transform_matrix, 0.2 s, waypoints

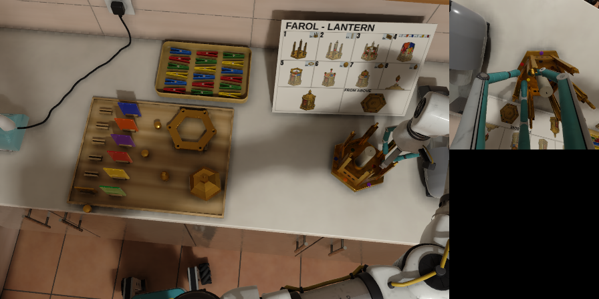R 361 -773 1002, 2 -4 -100, 38 92 -3, 20, tips 0 -17 200, 15 8 200, -15 8 199. Base. Camera 63 -264 2041, 36 -6 -93, -16 -99 0
matrix: -0.923 0.384 0.020 0.361 0.383 0.923 -0.044 -0.773 -0.036 -0.033 -0.999 1.002; gripper: 0.020; thumb: 0.000 -0.017 0.200; index: 0.015 0.008 0.200; middle: -0.015 0.008 0.199
base: 0.000 0.000 0.000

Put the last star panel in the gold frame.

matrix: -0.923 0.384 0.018 0.362 0.383 0.923 -0.043 -0.773 -0.033 -0.033 -0.999 1.053; gripper: 0.021
